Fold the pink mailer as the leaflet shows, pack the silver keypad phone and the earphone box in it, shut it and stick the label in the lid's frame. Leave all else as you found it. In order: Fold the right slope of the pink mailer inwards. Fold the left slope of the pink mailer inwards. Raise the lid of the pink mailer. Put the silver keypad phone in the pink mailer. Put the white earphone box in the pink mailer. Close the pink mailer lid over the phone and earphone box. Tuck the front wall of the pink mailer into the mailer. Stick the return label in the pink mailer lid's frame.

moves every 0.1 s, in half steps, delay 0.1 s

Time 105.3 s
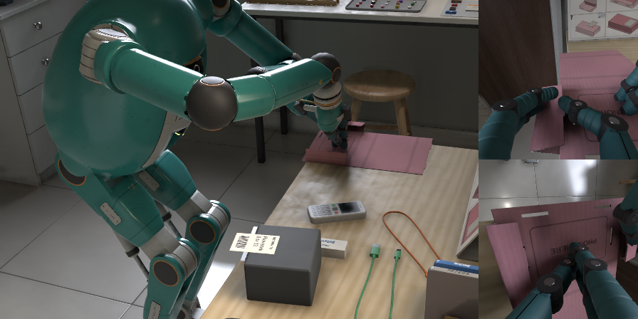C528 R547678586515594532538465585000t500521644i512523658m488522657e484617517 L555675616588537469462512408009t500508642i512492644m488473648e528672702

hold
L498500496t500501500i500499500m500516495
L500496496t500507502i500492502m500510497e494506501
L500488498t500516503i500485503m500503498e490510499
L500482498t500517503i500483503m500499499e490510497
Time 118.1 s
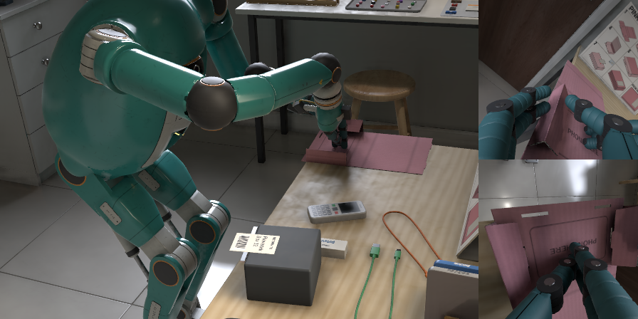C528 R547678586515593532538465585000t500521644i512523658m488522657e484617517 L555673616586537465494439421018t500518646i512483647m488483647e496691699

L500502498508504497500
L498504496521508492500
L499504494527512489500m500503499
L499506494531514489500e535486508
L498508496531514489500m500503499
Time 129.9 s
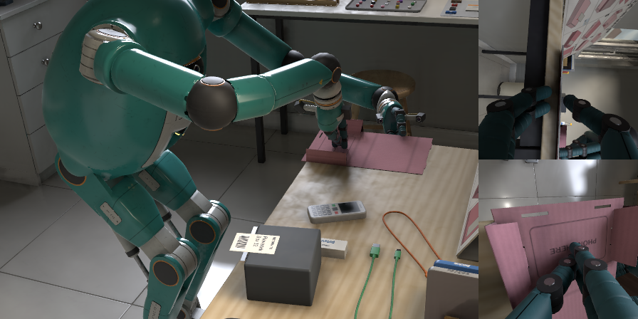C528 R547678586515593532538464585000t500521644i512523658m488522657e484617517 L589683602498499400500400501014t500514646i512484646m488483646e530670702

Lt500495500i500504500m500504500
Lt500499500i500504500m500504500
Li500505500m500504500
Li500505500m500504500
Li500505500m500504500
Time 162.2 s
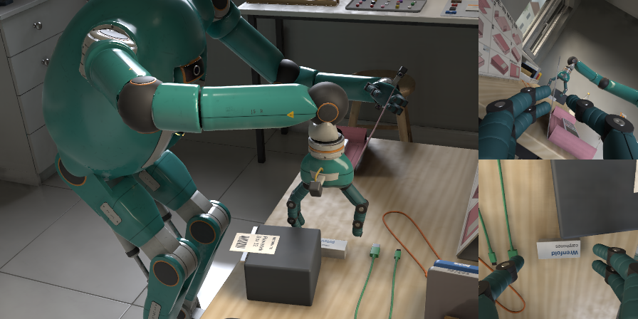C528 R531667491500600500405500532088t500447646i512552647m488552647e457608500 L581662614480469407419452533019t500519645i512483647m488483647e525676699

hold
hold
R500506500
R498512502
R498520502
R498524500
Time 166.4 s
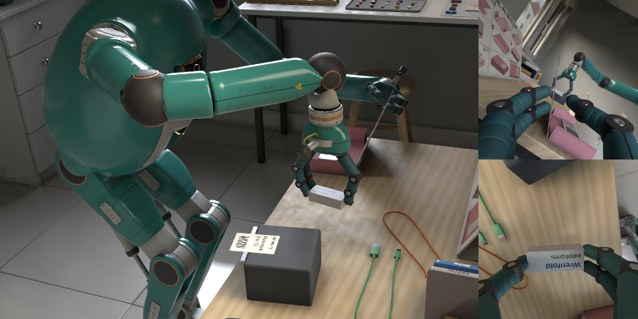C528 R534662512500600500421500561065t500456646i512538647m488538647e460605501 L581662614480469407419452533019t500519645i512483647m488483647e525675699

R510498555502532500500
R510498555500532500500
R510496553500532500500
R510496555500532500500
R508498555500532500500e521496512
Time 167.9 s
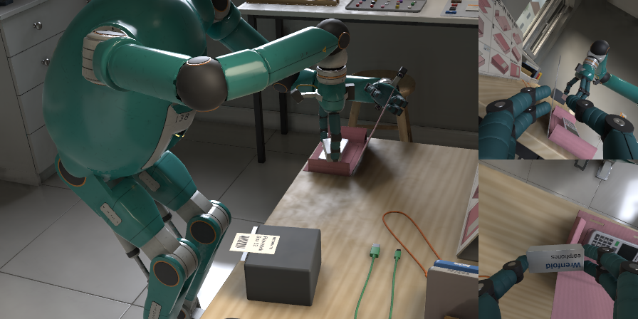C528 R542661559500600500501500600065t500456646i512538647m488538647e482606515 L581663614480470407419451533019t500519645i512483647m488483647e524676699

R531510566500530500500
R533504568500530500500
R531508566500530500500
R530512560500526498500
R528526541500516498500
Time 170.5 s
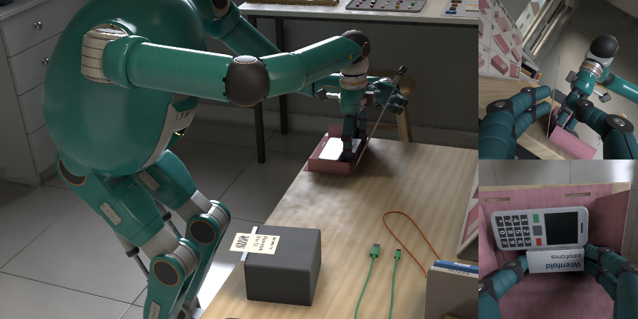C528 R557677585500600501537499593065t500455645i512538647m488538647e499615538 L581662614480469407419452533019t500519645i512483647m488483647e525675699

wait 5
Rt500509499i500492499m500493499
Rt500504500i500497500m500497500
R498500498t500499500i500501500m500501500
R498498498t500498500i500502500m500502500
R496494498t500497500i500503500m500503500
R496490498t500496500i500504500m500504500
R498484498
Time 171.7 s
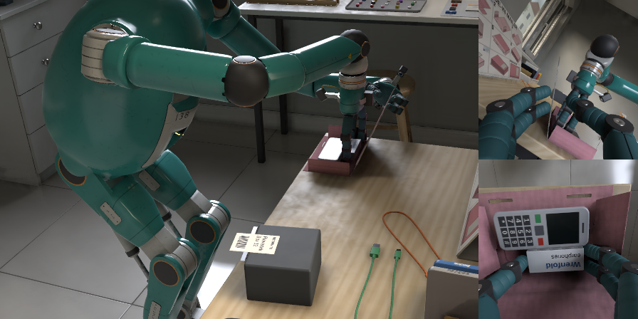C528 R556676584500600501537499593072t500452646i512541647m488541647e498615537 L581662614480469407419452533019t500519645i512483647m488483647e525675699

R500478500t500499500i500505500m500505500
R500468500t500502500
R500464500
R500476500
R500492500
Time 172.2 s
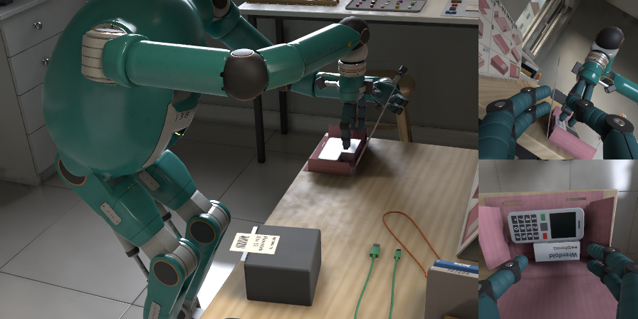C528 R556668584500600501537499593076t500452646i512545647m488545647e498611536 L581662614480469407419452533019t500519645i512483647m488483647e525675699

hold
hold
R494490497498492500500t500492500i500509500m500509500 L500498498502502498500t500503500i500497500m500496500
R488478495498484500500t500485500i500517500m500517500 L501496494504502496500
R481464490500478500500t500481500i500520500m500520500 L501494492507504495500m500497500
R475460487500472500500 L501496492511506493500
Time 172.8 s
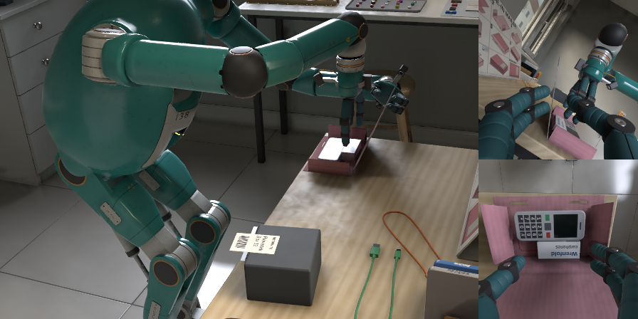C528 R554665583500600500530500595097t500442646i512557647m488557647e497609534 L581662613478472407419452533024t500521645i512480647m488480647e526674699

R478468484500468500500t500492499 L501494490511506491500
R482480482500468500500t500497500 L501494490511506491500
R484492478500468502500t500499500 L501494492511506493500
R484496478500468502500 L501492492511506493500
R482496480500468500500e484492478 L503494488511508491500
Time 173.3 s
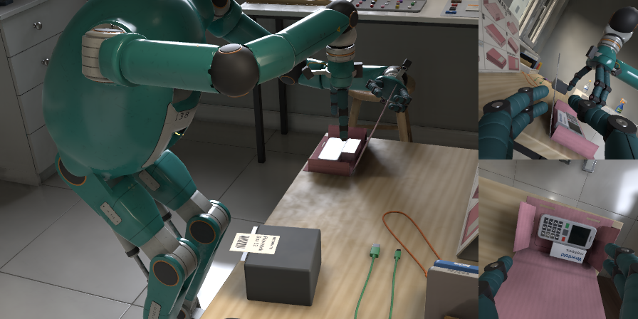C528 R549659579500600500503500600118t500431646i512567647m488567647e494606529 L581660611472482406417455533025t500521645i512480647m488480647e530670699

R482494480500468500500 L503492486509508491500
R484494478500468500500 L503494488509506493500
R484496478500468500500 L503494490511506493500
R482498478500468502500 L501494490511506493500
R482496478500468502500 L501494490511506491500
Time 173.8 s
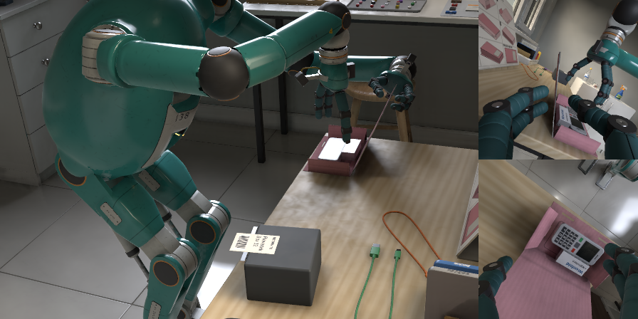C528 R544657572500600500469500595118t500431646i512567647m488567647e488605522 L582659607464495407416458535025t500521645i512480647m488480647e537664697

R482496480500468500500 L501494488511506491500
R484498480500468500500 L501494488511506493500
R484498476500470500500 L501494490511506493500
R487498472500468500500 L503492490509506491500
R487498470500468500500 L501494486509506491500
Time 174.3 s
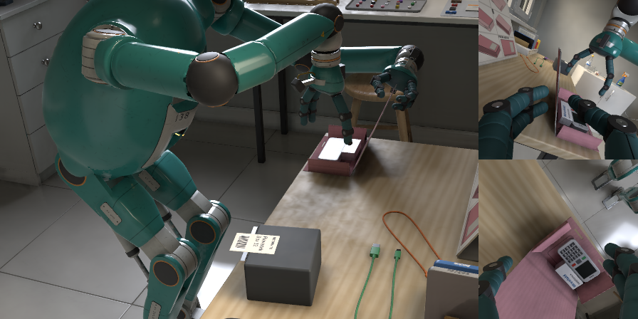C528 R540656567500600500444500583118t500431646i512567647m488567647e484606518 L582658605459506409415460535025t500521645i512480647m488480647e541659695

R487500468500468500500e478494482 L502494484511506493500
R489500471500468500500 L496496479509504495500
R491500473500468500500 L491498475504502496500
R491502473500468500500 L489502473502502498500
R491500471500470500500 L491498471
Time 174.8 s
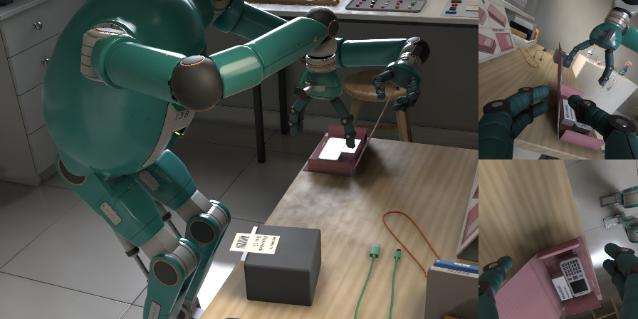C528 R537656559500600500421500562118t500431646i512567647m488567647e478605512 L581657600456515412415463536025t500521645i512480647m488479647e544654691

R493502473500472500500 L491500475
R494502477500476500500 L490500479
R496500483500482500500 L492500485
R495500489500488500500 L495500489
R497500494
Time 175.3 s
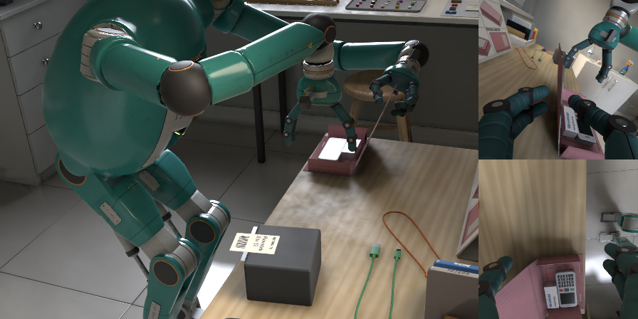C528 R535657552500600501408500539118t500431646i512567647m488567647e473606509 L578657593455516412415463537025t500521645i512480647m488479647e543655687

R498500498498498500500
R500500500 L500500500
hold
hold
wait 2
L498500502
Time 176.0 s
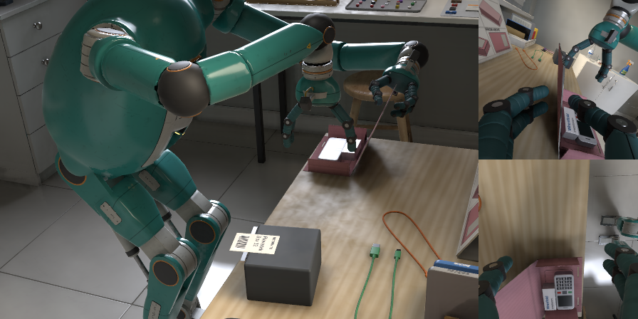C528 R534657551500600500407501538118t500431646i512567647m488567647e473606509 L578657593455516412415463537025t500521645i512480647m488479647e543655687

hold
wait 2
Lt500495500i500506500m500505500
hold
Lt500495500i500506500m500505500
Lt500495500i500506500m500505500
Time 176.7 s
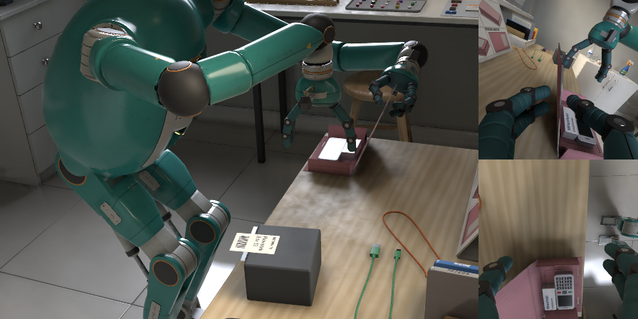C528 R534657551501600500407501538118t500431646i512567647m488567647e473606509 L578657593455516412415463537018t500518645i512483647m488483647e543655687

Lt500495500i500506500m500505500
Lt500495500i500506500m500505500
Lt500495500i500506500m500505500
Lt500495500i500506500m500505500
Lt500495500m500505500
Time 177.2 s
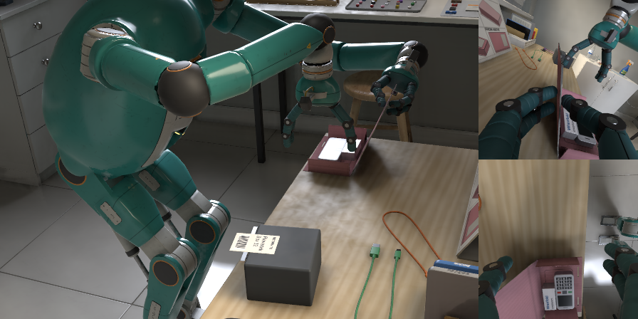C528 R534657551500600500407501538118t500431646i512567647m488567647e473606509 L578657593455516412415463537004t500511646i512492647m488489647e543655687

Lt500500499i500501499m500505500
Lt500494497i500507497m500504498
Lt500487493i500512494m500507495
Lt500482491i500515493m500510494
hold
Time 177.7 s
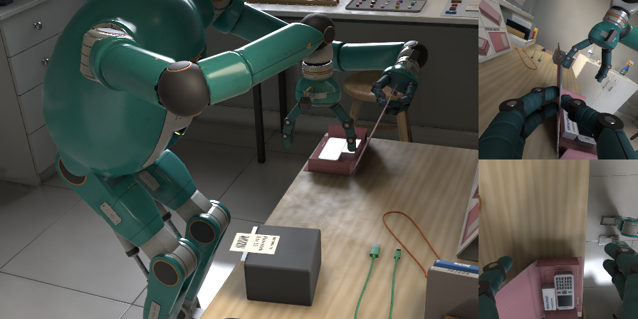C528 R534657551500600500407501538118t500431646i512567647m488567647e473606509 L578657593455516412415463537000t500508645i512494647m488494645e543655687

Lt500484492
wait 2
L496498502499500494500
L492496503495500487500
L485494506492500483500
L479492506490500477500
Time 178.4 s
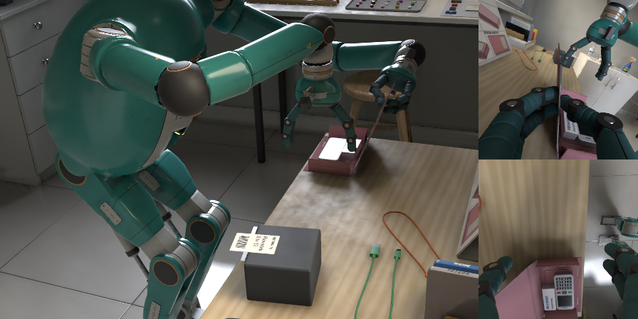C528 R534657551500600500407501538118t500431646i512567647m488567647e473606509 L577656593457516411412469537000t500508645i512494647m488494645e543656689

L479494508491500475500
L481496508489500475500
L481498510489500475500e489512527
L479498510491502475500
L477498510491502475500
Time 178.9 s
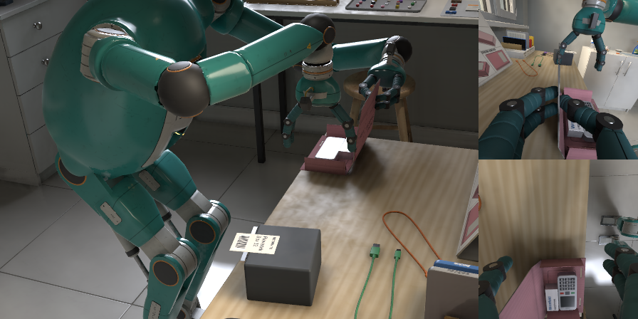C528 R534657551500600500407500538118t500431646i512567647m488567647e473606509 L571655596461518410408495539000t500508645i512494647m488495645e539660695

L477500510489500475500i500516492m500508496
L479500510489500475500
L481500508489500475500
L481502508491500475500
L479504508491500475500
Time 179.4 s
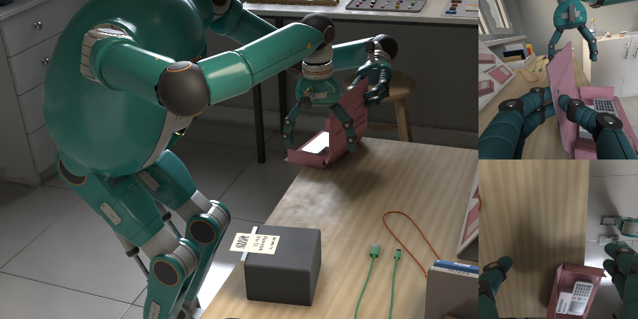C528 R534657551501600500407501538118t500431646i512567647m488567647e473606509 L565655598465518408410521538000t500507645i512493647m488495645e535664701

L479504508489500475500
L477506508489502475500
L481508508491500475500
L483508508491500475500
L481510506489500475500
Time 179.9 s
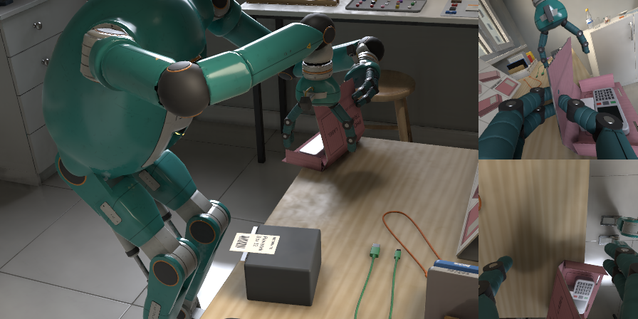C528 R534657551500600500407501538118t500431646i512567647m488567647e473606509 L560656600469517406418545535000t500507645i512493647m488495645e529669706

L481512506489500475500
L483512506491500475500
L485514504491500475500
L488514503491500475500
L488514503491500475500
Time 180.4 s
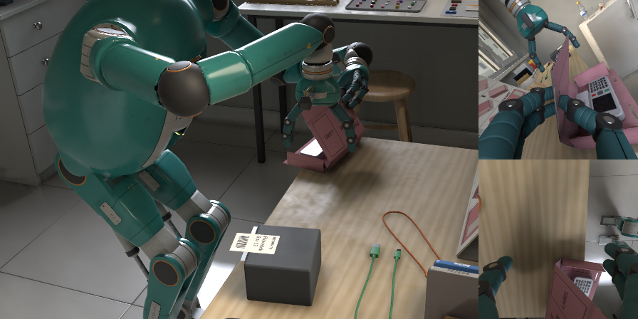C528 R534657551501600500407501538118t500431646i512567647m488567647e473606509 L555659602473514405431567529000t500507645i512493647m488494646e522674708

L487514505491500475500
L489512505492500479500
L492510503494500483500
L494508501495500487500
hold
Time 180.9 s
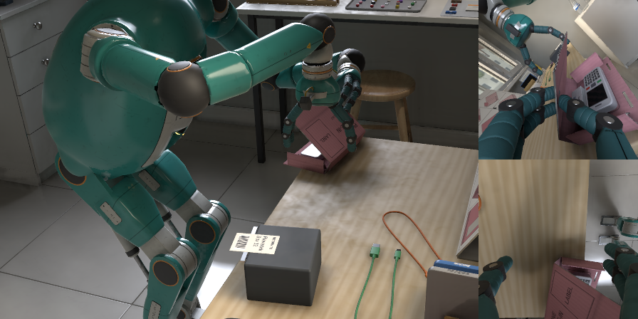C528 R534657551500600500407501538118t500431646i512567647m488567647e473606509 L552662603475511404446581524000t500507645i512494647m488494646e516678709

hold
hold
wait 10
R496504502504504498500
R491508505509506495500
R487510507513510493500
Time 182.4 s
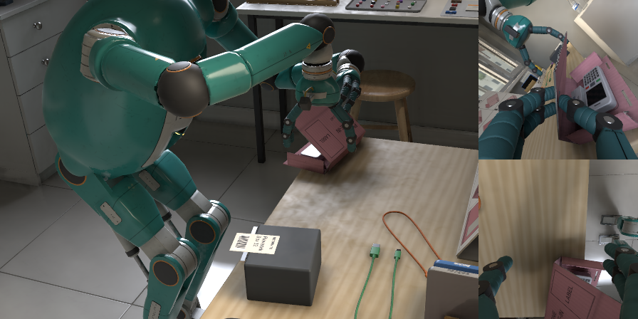C528 R534657552501600501408501539118t500431646i512567647m488567647e473606508 L552662603475511404447581523000t500507645i512494647m488494646e516679709

R483510508517514492500
R479512508519514490500
R477514508519514490500e450506475
R479514508519516490500 Lt500486493i500517492m500508497
R481516508519514490500
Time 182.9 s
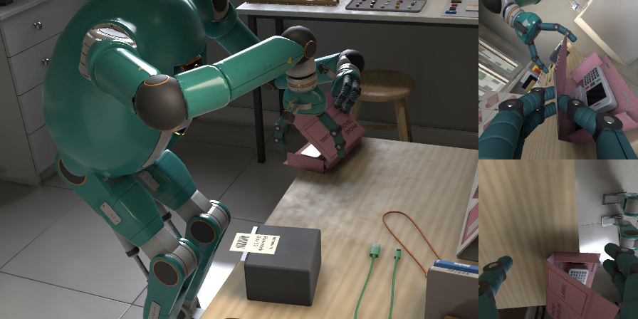C528 R529660555512598517414501551118t500431646i512567647m488567647e460609501 L552662603475511404447581523000t500507645i512494647m488494646e516678709

R483522512521510488500
R486524517522508486500
R488532517522504486500
R492536519522500486500
R490534519520500486500
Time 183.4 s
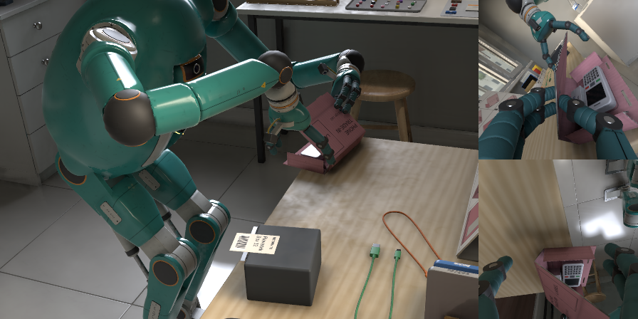C528 R525667559525590535418500558118t500431646i512567647m488567647e448615497 L552662603475511404447581523000t500508645i512494647m488494646e515678709

R490532521520500486500
R498528522515500488500
R508522521511500493500
R510516519
R510512515e516506504
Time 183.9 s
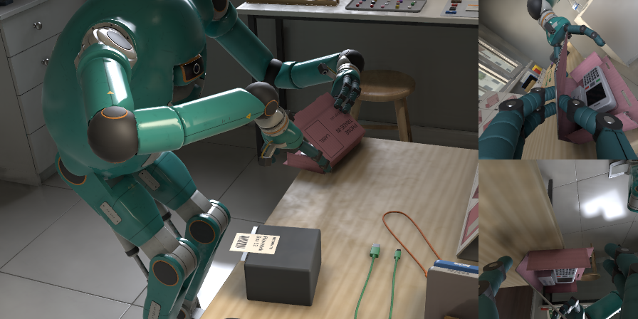C528 R525674565533582547418500558118t500432646i512567647m488567647e443619496 L552662603475511404447581523000t500508645i512494647m488494646e515678709

R505506509
hold
hold
hold
R506500497
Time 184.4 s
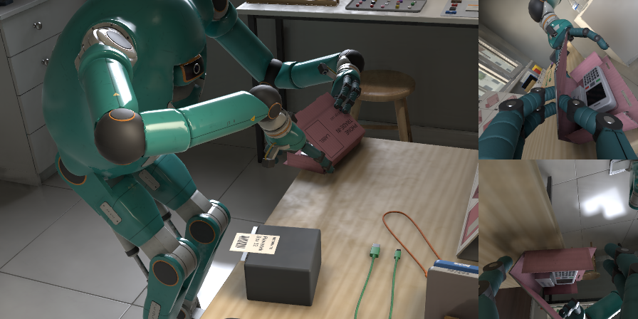C528 R526676567533582547418500558118t500432646i512567647m488567647e446620497 L552662603475511404447581523000t500508645i512494647m488494646e515678709

R511500493
R513500493
R511500493
R509500495
R507500495500500498500
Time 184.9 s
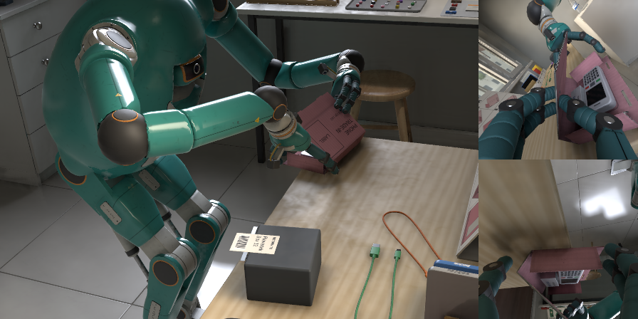C528 R529676565533582547418500557118t500432646i512567647m488567647e447621497 L552662603475511404447581523000t500508645i512494647m488494646e515678709

R506500497 L502500498
R504500496500498500500 L502500498500498500500
R506500497 L504502498500496500500
R511500495500496500500 L504502496500494498500
R513500493500494500500 L504502496500494498500m500509496
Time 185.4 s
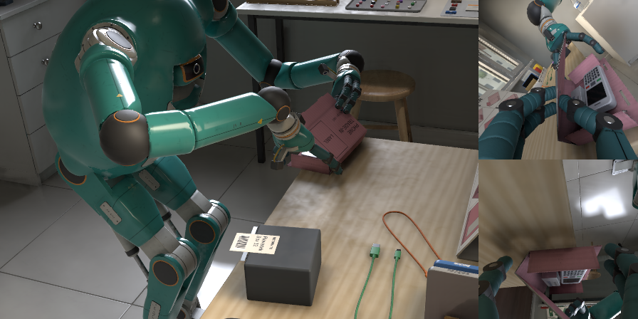C528 R531676564532582548417500556118t500432646i512567647m488568647e448621498 L553662603478511403446581522000t500508645i512494647m488494646e515678709

R515500494500494500500 L506502497500494500500
R517502494500494500500 L508500497500494500500
R517502492500494500500 L509500495500494500500
R519500492500494500500 L509500495500492500500
R519498492500492500500 L508500497500492500500
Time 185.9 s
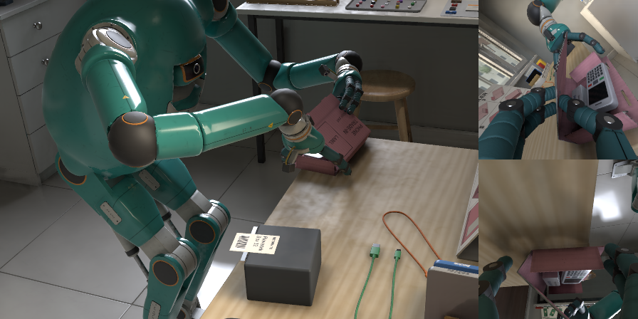C528 R535676562529582550414500551118t500432646i512567647m488568647e452623499 L555662602483511402445581519000t500508645i512494647m488494646e514679709

R519498490500492500500 L508500497500494498500
R519500490500494500500 L509500495500492498500
R519500490500494500500 L509500495502492500500
R517500490500494500500 L506500497500494500500
R517502492500494500500 L506500497500494500500
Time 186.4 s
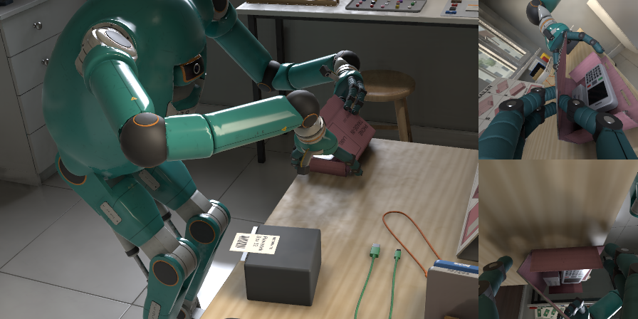C528 R540676560526582552411500545118t500432646i512567647m488568647e456625501 L558662601490511401444581515000t500508645i512494647m488494646e514679709

R515502494498494500500 L506502497500494500500
R515500496 L506502497500494498500e503502506
R513500495500496500500e512498503 L504500498
R508500497500496500500 L502498500500496500500
R506498497 L502498500
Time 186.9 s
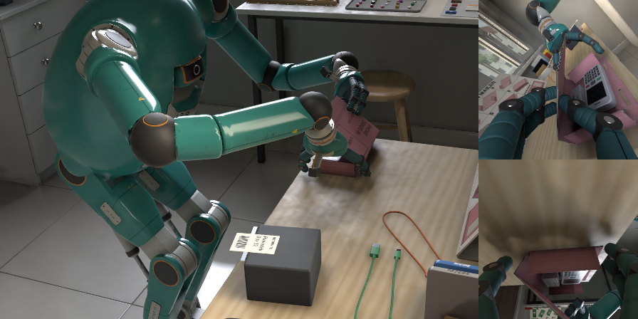C528 R544676558523582553409500541118t500432646i512567647m488568647e459626502 L559662600494511401444582513000t500508645i512494647m488494646e514680710

hold
hold
R500500498 L500504502504504498500t500489495i500512494m500507497
R500500496 L498508502508508497500t500496498i500504498m500502499
R500502496 L498508502514514498500t500501500i500499500m500499500
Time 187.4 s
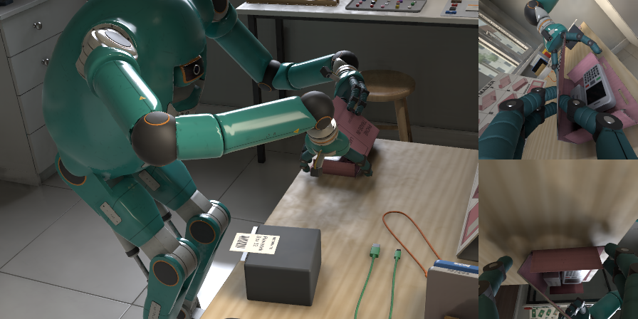C528 R544676558523582552409500540118t500432646i512567647m488568647e460625502 L559663600493513401444582515000t500508645i512494647m488494646e514679710

R500502496 L500508504519518496500t500502500i500498500m500498500
R501500494 L502504504521522496500t500503500i500497500m500497500
R501500494 L504502504523524496500t500504500i500496500m500497500
L504498502523524494500t500511500i500487499m500488499
L504496502523524494500i500486499m500487499
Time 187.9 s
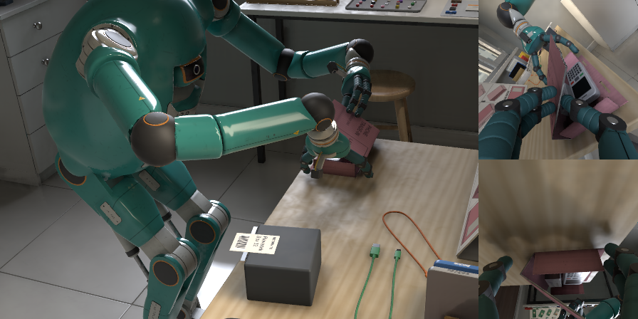C528 R544676556523582552409500541118t500432646i512567647m488568647e460625502 L559664601475532408452578540007t500512645i512489647m488489647e525671709

L506496503525524495500i500488499
L506496501525524495500i500493499m500496500
L506496501523524496500i500496500m500500501
L506496501523524496500i500499501m500502501
L506496499523524494500i500501501
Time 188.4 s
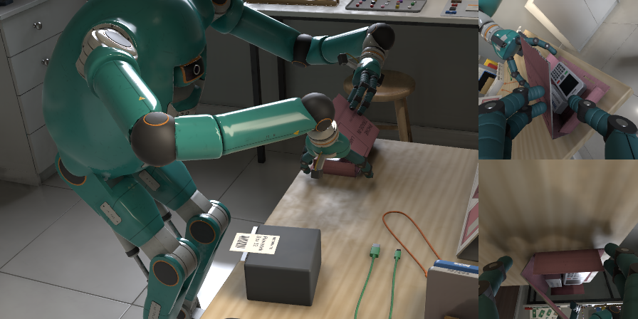C528 R544676556523582552409500541118t500432646i512567647m488568647e460625502 L560664602458551425468568565028t500521645i512475646m488478646e539659702

L504498498521522494500i500503501
L498502500511514491500i500504500
L492504501500504486500i500505500
L489508505494500483500
L491508505494500483500i500504500
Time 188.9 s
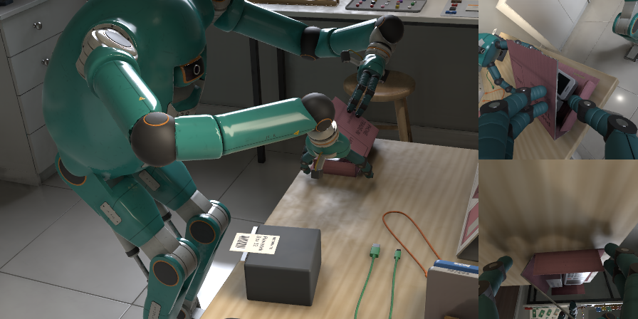C528 R544676556523582552409500541118t500432646i512567647m488568647e460625502 L559664603454563437483564575026t500521645i512478647m488479647e544652696

L491508505494500483500
L489510505492500483500i500504499
L487510505492500483500
L490510503492500481500
L492510503492500481500
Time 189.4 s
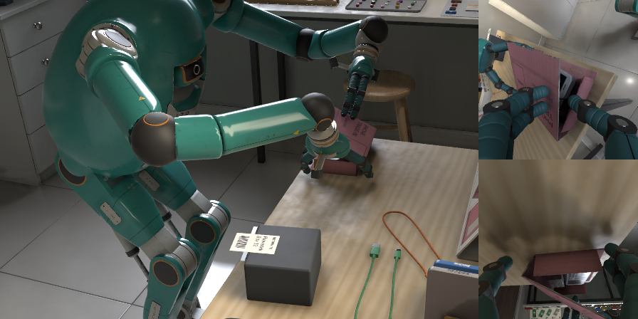C528 R544676556523582552409500541118t500432646i512567647m488568647e460625502 L557667604465565432494570571024t500521645i512480647m488480647e541655702

L491512505492500483500
L491512505494500485500
L494512503494500485500i500501500
L496510502493500487500t500501501
L496508502495500489500
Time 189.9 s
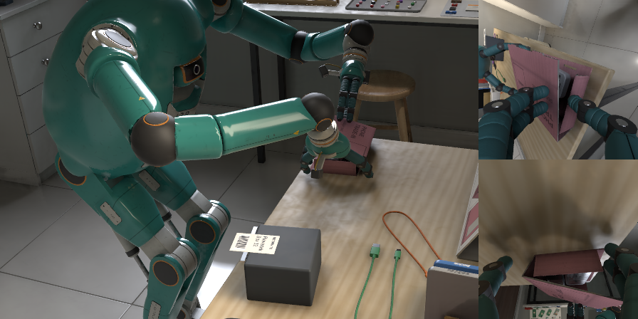C528 R544676556523582552409500541118t500432646i512567647m488568647e460625502 L555670605476565428506576565024t500521645i512480647m488480647e536659709

L498506502497500492500
L498504502498500496500i500501499
hold
L500502500500500498500
hold
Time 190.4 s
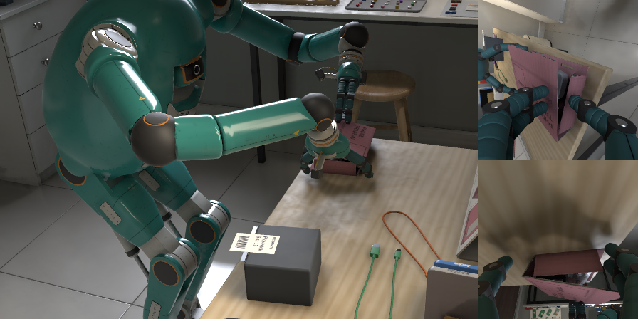C528 R544676556523582552409500541118t500432646i512567647m488568647e460625502 L554671605479565427510576564025t500522646i512480646m488480647e535660710

L500500500500500500500i500501500
R500500498t500501500
R497492490t500505501i500498501m500497501 Lt500500499
R494484483500498500500t500501500i500499500m500498500 Li500501500
R495474487494496503500t500503501i500498501m500498501
R499468494487494509500t500506501i500495501m500495501
